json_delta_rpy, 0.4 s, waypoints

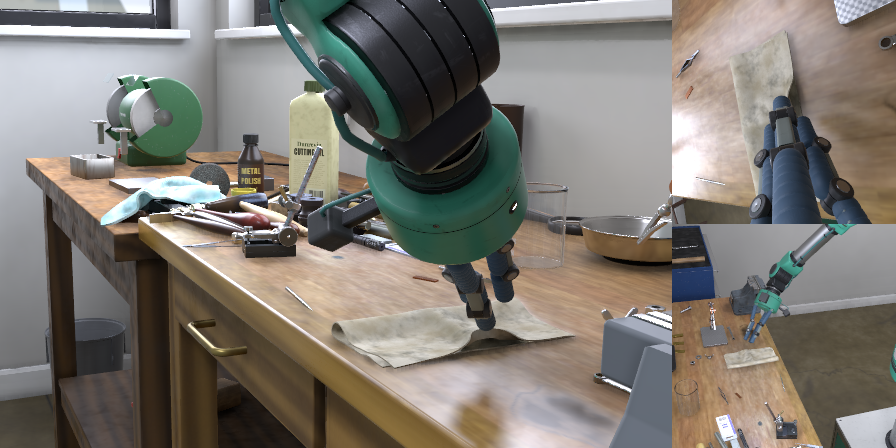R 719 -241 902, 55 50 -67, 45 -85 -26, 18. Camera 302 -828 1093, 42 89 -18, 90 -43 1

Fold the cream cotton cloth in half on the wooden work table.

{"arm": {"position": {"x": -0.9, "y": -0.4, "z": 12.7}, "rotation": {"roll": -3.9, "pitch": 0.1, "yaw": 0.0}}}
